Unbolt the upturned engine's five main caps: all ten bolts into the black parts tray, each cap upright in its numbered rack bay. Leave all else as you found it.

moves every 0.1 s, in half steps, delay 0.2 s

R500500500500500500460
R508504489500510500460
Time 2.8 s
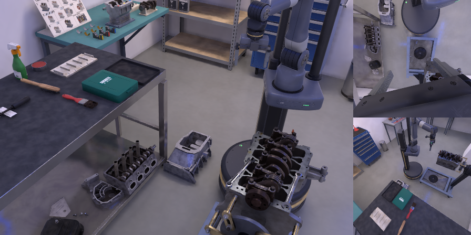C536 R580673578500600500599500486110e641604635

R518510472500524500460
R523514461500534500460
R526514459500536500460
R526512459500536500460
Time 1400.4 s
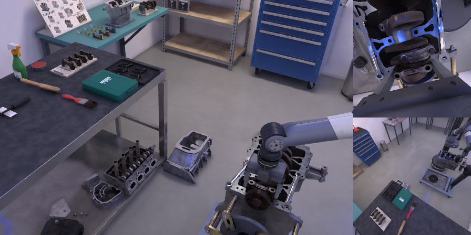C536 R574721446500600500589500454095e654636445

R502498500500500500490
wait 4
R504496501
R504492501
R504490501
R502486502
R502484502
R504480503
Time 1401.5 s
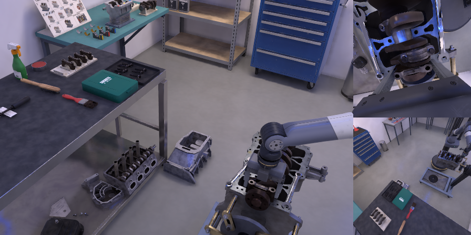C536 R574721446500600500589500454095e654635444

R504476501
R502476500
R502484502
R502492502
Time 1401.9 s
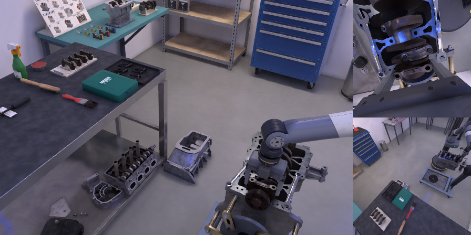C536 R574717446500600500589500454095e655634444

hold
hold
hold
R502490500
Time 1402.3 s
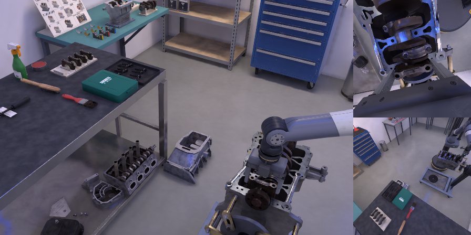C536 R574716446500600500589500454095e655634445

R502482500
R502472502
R504466503
R504464503
R502464502
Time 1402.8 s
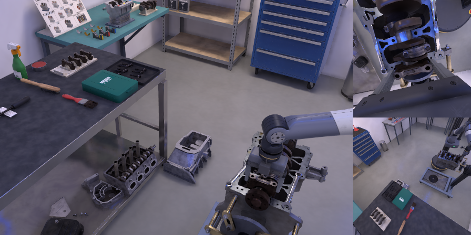C536 R574712446500600500589500454095e656633445

R502462502
R502462500
R502464500
R502466498
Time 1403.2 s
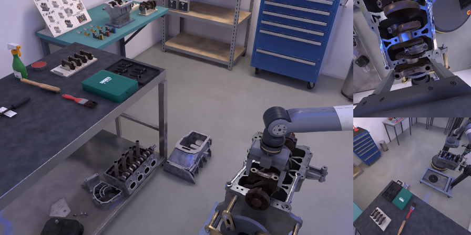C536 R574704446500600500589500454095e657632445

R502466500
R502464500
R504470501
R504478501
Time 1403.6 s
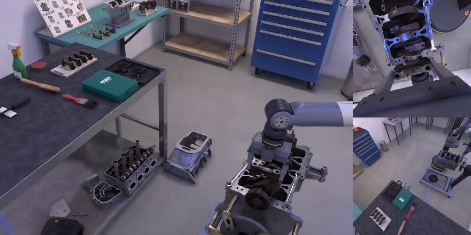C536 R574698446500600500589500454095e658631444

hold
R502494502
hold
hold
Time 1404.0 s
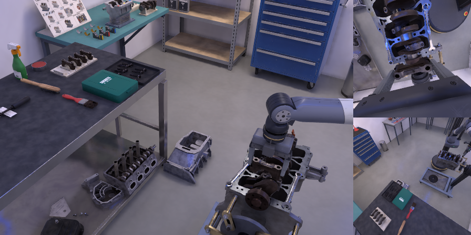C536 R574695446500600500589500454095e658631444

hold
B499498500
B498490502
B495480504
R505494505 B492469506
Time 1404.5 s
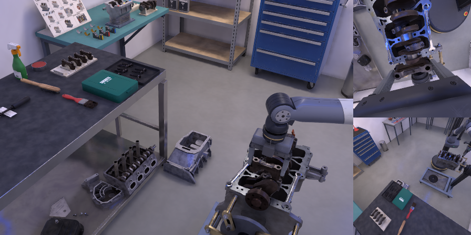C536 R574695447500600500589500454095e659631446

B489460508
B488452510
B486445511
B485440512
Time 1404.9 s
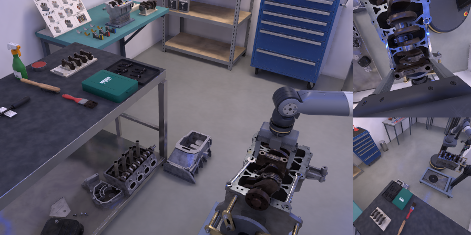C536 R583695458500600500590500456095e668631459

B484437513
B484434513
B484436513
B485438513
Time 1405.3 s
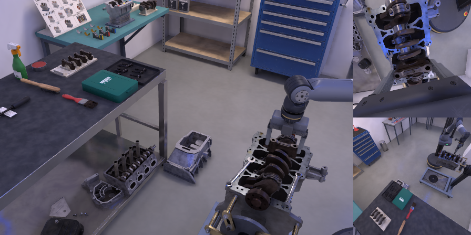C536 R597695476500600500591500459095e681631480

B485441512
B487448510
B489455509
B491463507
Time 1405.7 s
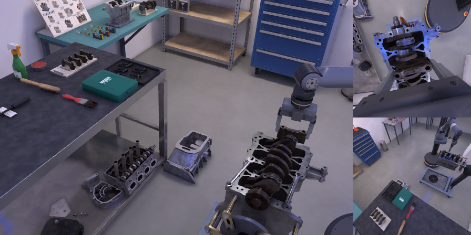C536 R609695494500600500593500463095e693631501

B493472506
B495484504
B498493502
B500490501
